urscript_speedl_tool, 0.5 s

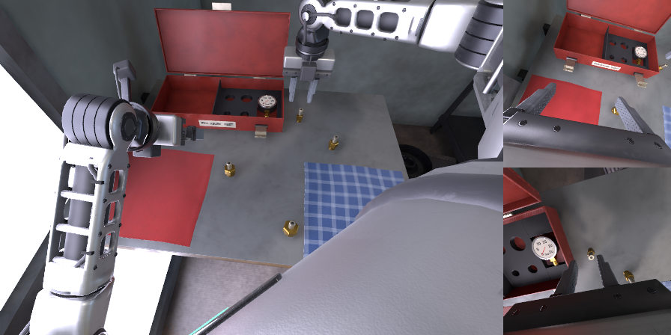R 129 419 524, 0 100 0, 99 0 -10, 36. L -165 366 344, 6 77 64, 100 0 -8, 110. Base. Head -33 55. Camera 502, 0 82 57, 100 0 0

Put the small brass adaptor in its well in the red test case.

speedl(in_tool([-0.012, 0.015, 0.057, 0.00, 0.00, -0.17]), a=5) # right
rq_move(172) # right
speedl(in_tool([0.000, 0.000, 0.000, 0.00, 0.00, 0.00]), a=5) # left
rq_move(0) # left
set_base([0.000, 0.000, 0.000])
set_head([0.00, 0.00])
